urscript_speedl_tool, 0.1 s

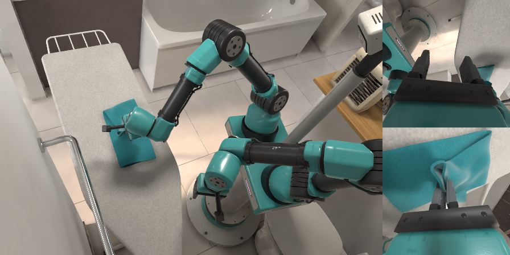R -53 989 599, -19 91 37, -41 -42 81, 6. L 227 884 318, 0 100 0, -100 0 7, 66. Camera 1939, 16 83 53, 98 -19 0

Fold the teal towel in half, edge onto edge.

speedl(in_tool([0.001, -0.190, -0.003, -0.17, 0.00, 0.00]), a=5) # right
rq_move(238) # right
speedl(in_tool([0.000, 0.000, 0.000, 0.00, 0.00, 0.00]), a=5) # left
rq_move(75) # left
